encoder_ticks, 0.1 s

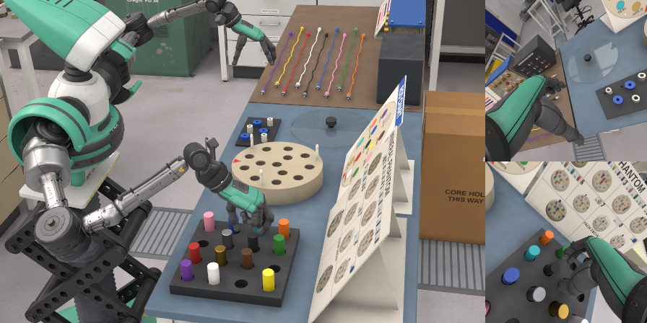R joints 60 61 -36 106 61 -81 26, 558 -292 92, -1 0 -100, 99 11 -1, 38, tips 15 20 124, 24 73 126, 6 73 125, -10 40 66, -22 39 60. L joints 100 100 -68 116 85 -78 25, 429 445 182, 0 0 -100, -99 -13 0, 96, tips 15 12 123, 21 -106 124, 4 -106 125, -13 -107 122, -28 -104 102. Torso joints 230. Base. Camera 849 -1539 1039, -20 83 -52, 98 20 -5
2736,2737,1638,3254,2747,1131,2341,38,15,20,124,24,73,126,6,73,125,-10,40,66,-22,39,60,3184,3184,1276,3371,3018,1161,2329,96,15,12,123,21,-106,124,4,-106,125,-13,-107,122,-28,-104,102,230,0,0,2048

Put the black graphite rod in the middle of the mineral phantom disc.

2744,2730,1619,3257,2737,1143,2352,37,15,20,125,24,73,126,6,73,125,-10,40,66,-21,40,60,3186,3184,1279,3371,3019,1159,2328,96,15,12,123,21,-106,124,4,-106,125,-13,-107,122,-28,-104,102,229,0,0,2048
